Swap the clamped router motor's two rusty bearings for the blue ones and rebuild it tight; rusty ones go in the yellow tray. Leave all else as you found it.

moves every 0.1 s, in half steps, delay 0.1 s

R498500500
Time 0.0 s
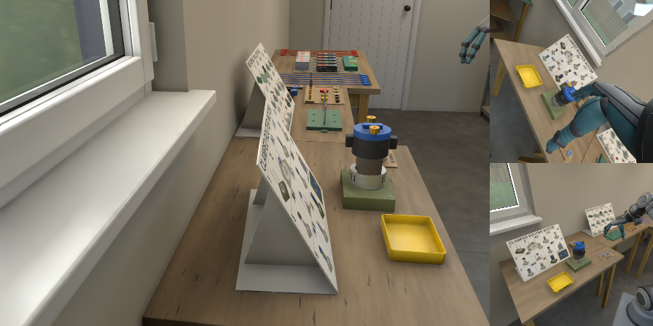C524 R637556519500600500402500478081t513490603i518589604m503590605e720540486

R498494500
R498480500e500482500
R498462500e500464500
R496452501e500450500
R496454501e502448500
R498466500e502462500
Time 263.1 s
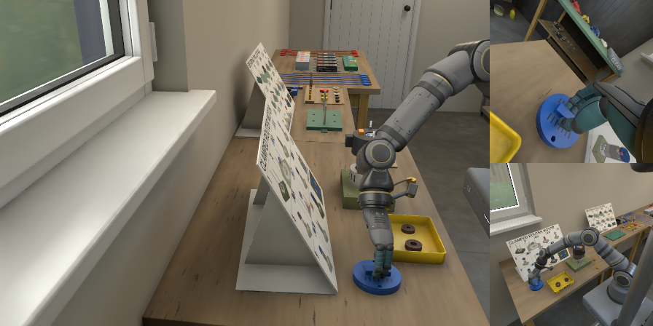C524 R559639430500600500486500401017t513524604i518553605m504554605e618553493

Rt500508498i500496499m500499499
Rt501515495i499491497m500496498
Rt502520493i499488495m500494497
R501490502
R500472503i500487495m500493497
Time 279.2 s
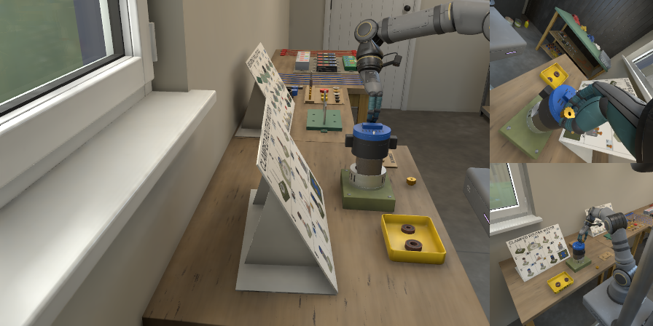C524 R577595528500600501475501403017t512524604i517554605m503554605e640534510

R498500501498646501500
R498500501498644501500
R498500501500634503500
R498500501501622502500
R497500502501612502500
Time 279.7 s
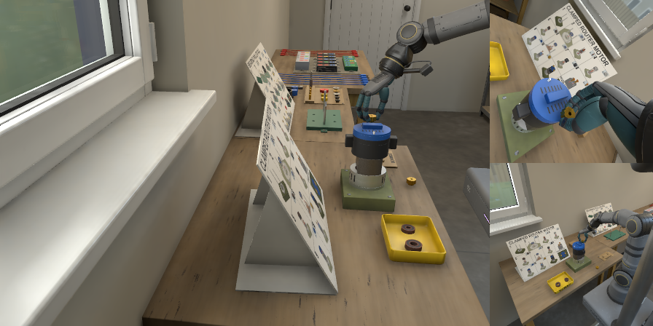C524 R577595528501600500403501475017t511525604i517554605m503554605e667527507

R497500502501608502500
R497500502501606502500
R497500502500608500500
R498500504502612499500
R498500504502620499500
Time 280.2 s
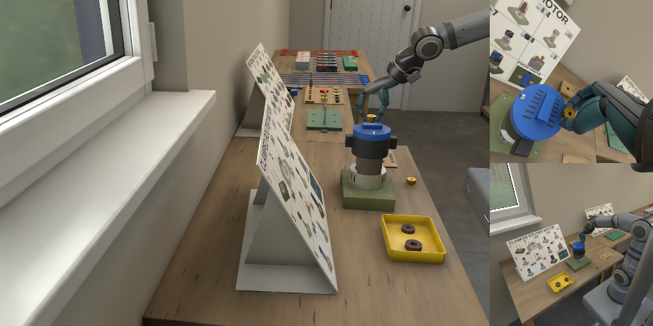C524 R576595528500600499415501553017t511525604i517554605m503555605e675527502

R498500504502632499500
R499500506503640500500
R499500506502644499500
R501500504502646499500
R501500504502646499500
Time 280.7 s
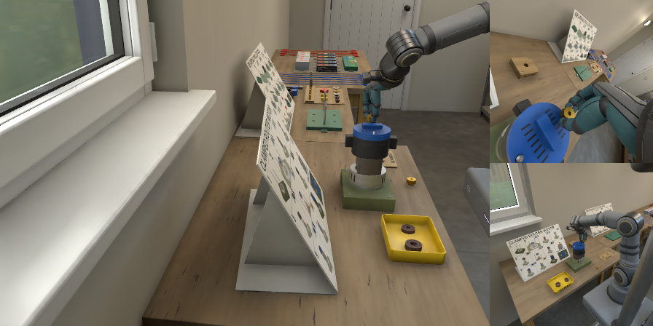C524 R576594528499600499498501600017t512525604i517554605m503554605e658528503

R502500503502632499500
R501500502500588497500
R501500502500542497500
hold
hold
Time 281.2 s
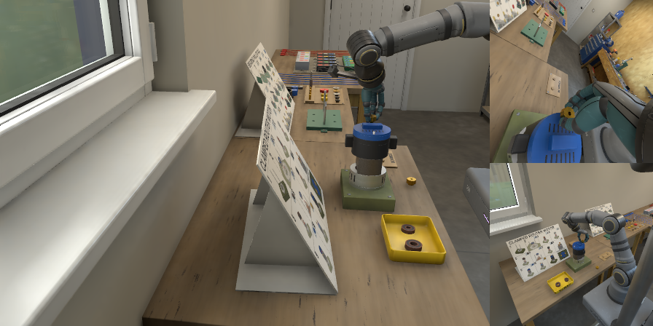C524 R576595529500600500563500577017t512524604i517554605m503554605e639534508

hold
R501500502500496500500t501513496i500491497m500496498
R500500500500486500500t500503500i500498500m500499500
R500498500500448500500t500499500i500501500m500501500
R500498500500406500500t500499500i500502500m500502500
R500500500500376500500t500499500i500502500m500502500
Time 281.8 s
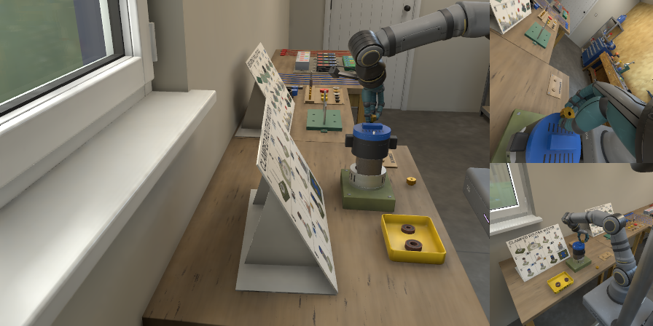C524 R576595529500600500556500583020t512523605i517555606m503555605e641534507

R502500499500366500500t500498500i500502500m500502500
R502498499500364500500t500496500i500504500m500504500
R502498499500364500500i500503500
R500498500500366500500m501502500
R500498500498370501500
